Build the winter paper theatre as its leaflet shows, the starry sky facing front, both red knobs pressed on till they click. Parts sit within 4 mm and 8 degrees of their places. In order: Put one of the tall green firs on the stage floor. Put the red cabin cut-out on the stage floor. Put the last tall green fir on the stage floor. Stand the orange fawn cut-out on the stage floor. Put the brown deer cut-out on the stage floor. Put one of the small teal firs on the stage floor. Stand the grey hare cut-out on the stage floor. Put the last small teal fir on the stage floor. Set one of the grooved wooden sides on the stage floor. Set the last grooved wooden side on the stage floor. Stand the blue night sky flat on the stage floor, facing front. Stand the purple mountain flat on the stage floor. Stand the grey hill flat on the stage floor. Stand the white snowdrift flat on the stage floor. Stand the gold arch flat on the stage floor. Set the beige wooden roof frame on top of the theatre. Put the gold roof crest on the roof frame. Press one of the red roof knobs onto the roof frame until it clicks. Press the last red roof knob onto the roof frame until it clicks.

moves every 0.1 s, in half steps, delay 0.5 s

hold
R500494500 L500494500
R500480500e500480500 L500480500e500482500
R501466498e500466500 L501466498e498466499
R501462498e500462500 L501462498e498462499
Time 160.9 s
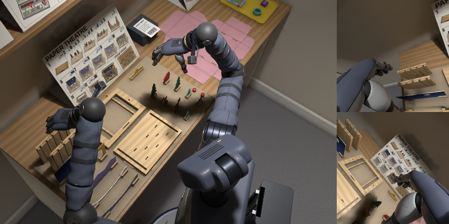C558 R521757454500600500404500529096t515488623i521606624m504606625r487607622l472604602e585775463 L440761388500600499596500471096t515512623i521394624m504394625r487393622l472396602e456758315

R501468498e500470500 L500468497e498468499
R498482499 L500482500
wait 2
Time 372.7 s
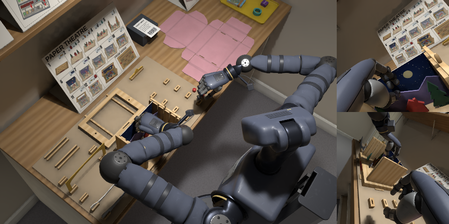C558 R560809455461591483417458464017t514524624i515569626m506543574r490540566l479539560e673760461 L498807419465591524577542453010t515465625i524441625m506441625r490460565l479461559e480741347

L473474410482506477500t500502500e478478383
L473502402482506477500
L473524402482504477500
L473542407484504479500
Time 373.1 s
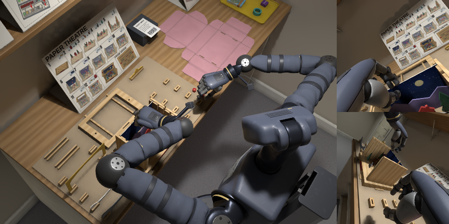C558 R560809455461591483417458464017t514524624i515569626m506543574r490540566l479539560e673759461 L498793416471594520579535450010t515465625i524441625m506441625r490460566l479461560e479732340

L475552411486504483500e496536395
L478562414491504490500e504540404
L480568418
L482576428498500499500
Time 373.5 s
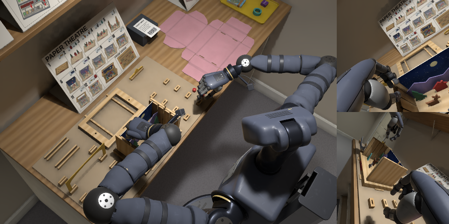C558 R560809455461591483417458464017t514524624i515569626m506543574r490540566l479539560e673759461 L493789396489599509581514443014t515468624i524438625m506439626r490460566l479461560e474728315

L484582438
L490582455
L495574472e506534484
L497544487
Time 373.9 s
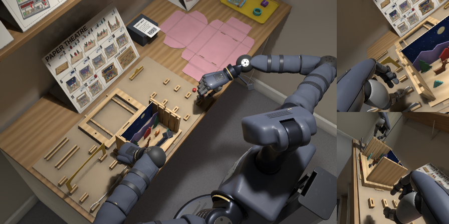C558 R560809455461591483417458464017t514524624i515569626m506543574r490540566l479539560e673759461 L488801376500600500580500440014t515468624i524438625m506439626r490460566l479461560e473736292

hold
hold
hold
hold
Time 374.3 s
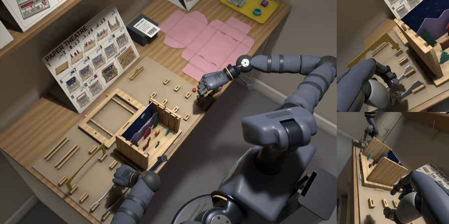C558 R560809455461591483417458464017t514524624i515569626m506543574r490540566l479539560e673759461 L486819364500600500580500440014t515468624i524438625m506439626r490460566l479461560e476748277

L497518500
L497536500
L500544500
L500540500
L500524500
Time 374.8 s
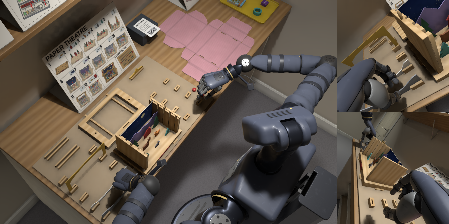C558 R560809455461591483417458464017t514524624i515569626m506543574r490540566l479539560e673759461 L486822363500600500580500441014t515468624i524438625m506439626r490460566l479461560e476750276

L500506500
hold
Lt500495500i500504500m500505500
Lt500494500i500505500m500506500
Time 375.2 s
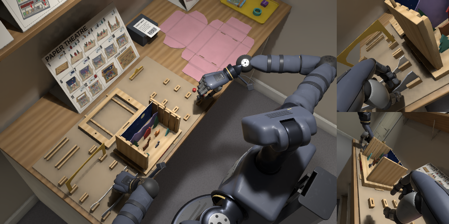C558 R560809455461591483417458464017t514524624i515569626m506543574r490540566l479539560e673759461 L485830363500600500580500440014t515468624i524438625m506439626r490460566l479461560e475754278

Lt500494500i500505500m500506500
L500500500t500495500i500505500m500506500
Lt500495500i500505500m500505500
Lt500495500i500505500m500501499
Lt500495498i500501499m500503498
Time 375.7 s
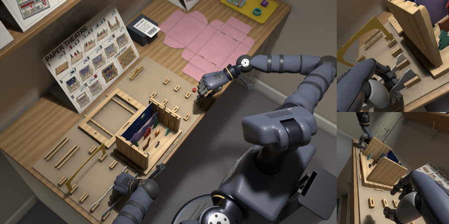C558 R560809455461591483417458464017t514524624i515569626m506543574r490540566l479539560e673759461 L485832363500600500580500441012t515467625i524439625m506440626r490460566l479461560e475755278

Lt501491496i499502498m500505497r500500498l500500498
L500500500t501488495i498504497m500507496r500500497l501500497
L500490500r500500497
L500480500r500500497l501499497
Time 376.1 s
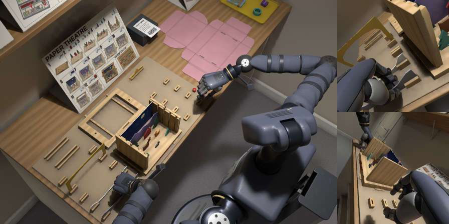C558 R560809455461591483417458464017t514524624i515569626m506543574r490540566l479539560e673759461 L485832363500600500580500441000t515461625i524446626m506446627r490460566l479461560e475755278

L500478500m499507497r500500497
L500478500l500500498
L500474500r500499497l500500498e503484497
L499466502e503476497
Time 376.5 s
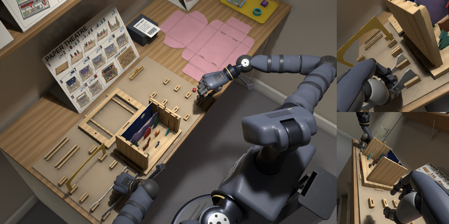C558 R560809455461591483417458464017t514524624i515569626m506543574r490540566l479539560e673759461 L485832363500600500580500441000t515459624i524446625m507446626r490460564l479461558e475755278

L495450506r500499497l500499498
L493432512
L493414520
L494402529500500503500r500499499l500499498
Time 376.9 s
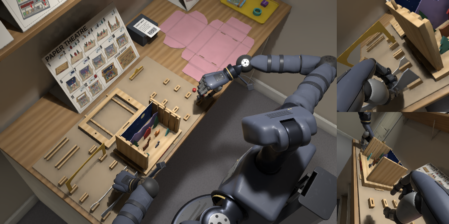C558 R560809455461591483417458464017t514524624i515569626m506543574r490540566l479539560e673759461 L485827363500600500580500440000t515459624i523446625m507446626r490460560l479460555e475753277

L498398537e498444527
L503400544e497440534
L506404549502500501500e500442547
L511410556e501442555
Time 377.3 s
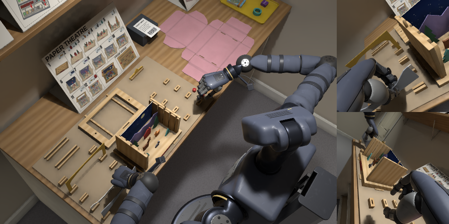C558 R560809455461591483417458464017t514524624i515569626m506543574r490540566l479539560e673759461 L484816365500600500580500441000t515459624i523446625m507447626r490459557l478459552e476748276

L514414564
L519420568
L524428575500500503500
L529436581
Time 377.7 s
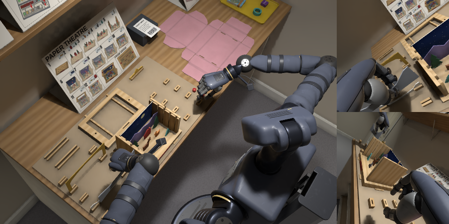C558 R560809455461591483417458464017t514524624i515569626m506543574r490540566l479539560e673759461 L483794373499600500580501441000t515459624i523446625m507447626r490458556l478458551e476736282

L535446586502500501500e521454590
L539460587e527458593
L545478590503500503500e529470597
L551500589e529486600
